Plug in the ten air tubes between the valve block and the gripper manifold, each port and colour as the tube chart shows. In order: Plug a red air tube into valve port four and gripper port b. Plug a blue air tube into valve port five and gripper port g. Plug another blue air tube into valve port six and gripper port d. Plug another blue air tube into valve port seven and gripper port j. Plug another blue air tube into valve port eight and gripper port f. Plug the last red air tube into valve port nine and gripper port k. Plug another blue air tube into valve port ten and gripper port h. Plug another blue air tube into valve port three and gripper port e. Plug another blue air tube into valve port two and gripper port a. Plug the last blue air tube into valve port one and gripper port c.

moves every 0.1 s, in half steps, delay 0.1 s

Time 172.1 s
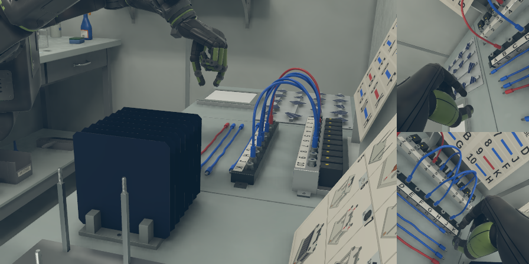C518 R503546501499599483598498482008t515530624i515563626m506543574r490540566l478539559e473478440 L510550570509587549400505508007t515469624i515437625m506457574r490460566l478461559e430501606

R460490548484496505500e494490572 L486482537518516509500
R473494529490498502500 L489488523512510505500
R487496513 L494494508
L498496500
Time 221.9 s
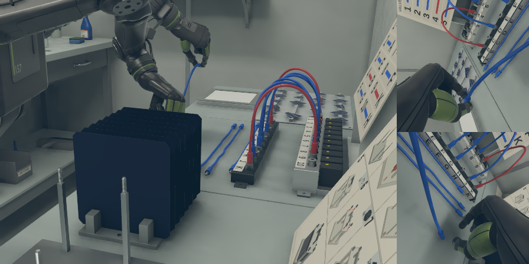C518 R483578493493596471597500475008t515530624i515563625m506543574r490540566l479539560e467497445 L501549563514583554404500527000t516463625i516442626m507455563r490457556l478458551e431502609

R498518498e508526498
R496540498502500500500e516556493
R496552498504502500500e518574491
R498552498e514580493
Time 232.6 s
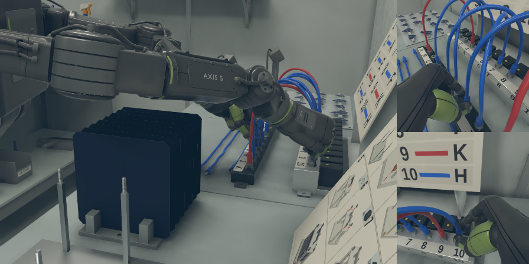C518 R561573461523575562593501464000t515536624i516556625m507545563r490543556l478541551e463524399 L534581490550582471447502415000t516462624i516442626m507455563r490457556l478458551e469533553

hold
Lt500487495i502515495
Lt501484495i503517494
Rt502519492i504482492 Lt501479492i504522491
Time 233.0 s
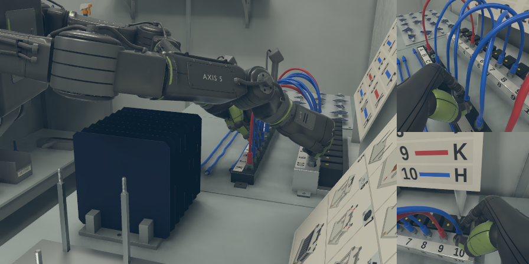C518 R561573461523575562593501464000t515536624i516556625m507545563r490543556l478541551e463525399 L534581490550582471447502415000t515462624i516442626m507455563r490457556l478458551e469533553

R498502502t504530486i506472485 Lt503470486i506531485
Rt504533483i505469482 L498502500t504465482i507536480
R500502502i502468481 L498504500t503472487i505530485
R498506502 L498506502t502479491i504524490m500500499
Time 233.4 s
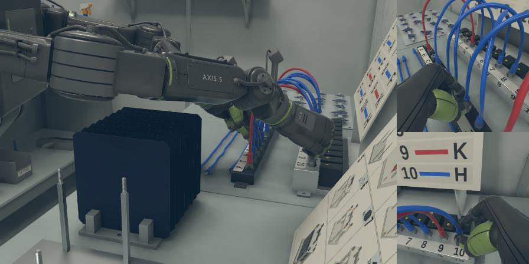C518 R561574461523575562593501464000t514537623i517556625m507545563r490543556l478541551e463525399 L534581490550582471447502415000t515461624i516442626m507455563r490457556l478458551e468533553

R498512500t506532484 L498510500t503475489i505527488
R498514498i506468482 L498512500t503472487i506531485e500500498
R498514500 L498512500t504469484i507534482
R498512500 L498510500t505466482i508537480m500500501
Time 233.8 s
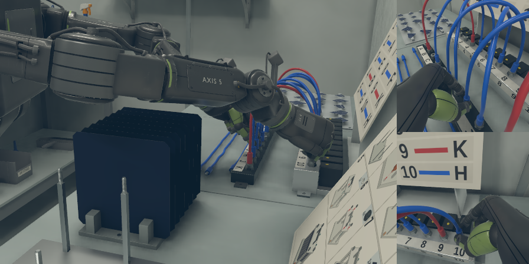C518 R561575461523575562593501464000t515537623i517556625m507545563r490543556l478541551e463526400 L534582490550581471447502415000t515461624i516442626m507455562r490457556l478458551e469533552

L498510500
Lt504466482
Lt504467482i508537479
hold
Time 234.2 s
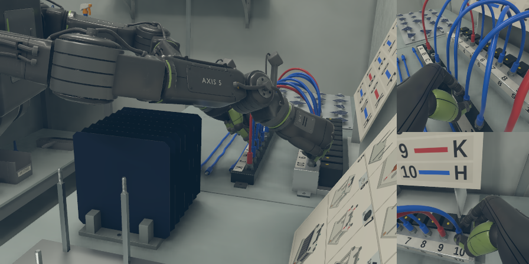C518 R561575461523575562593501464000t515537623i517556625m507545563r490543556l478541551e463526400 L534582490550581471447502415000t515461624i516442626m507455563r490457556l478458551e469533552

hold
R496512500 L498510500
R496514498 L498512500
R496518498 L498516500
R498522498 L498520500
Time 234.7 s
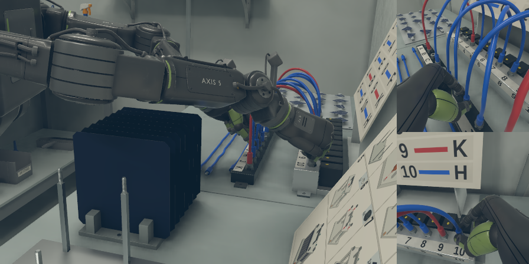C518 R561575461523574562593501464000t515537623i517556625m507545563r490543556l478541551e463526399 L534582490551581471447502415000t516461624i516442626m507455563r490457556l478458551e468534552

R498526498 L498524498
R496530500 L498526498
R496534500 L498528500
R498528500 L498524500
